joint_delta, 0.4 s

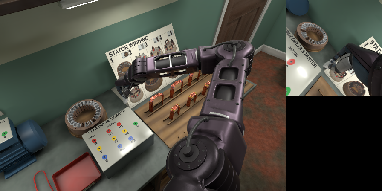R joints 55 98 -70 116 62 -45 44, 406 -423 157, 0 0 -100, 98 -19 0, 2, tips 13 28 104, 14 48 106, 5 37 57, -8 34 51, -18 34 46. Torso joints 676. Base. Camera 106 -46 674, 32 -59 -74, -90 -44 -4

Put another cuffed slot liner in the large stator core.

R511406538443594489305498t501506498i501494498m500500500r500500500l500500500 B500500500
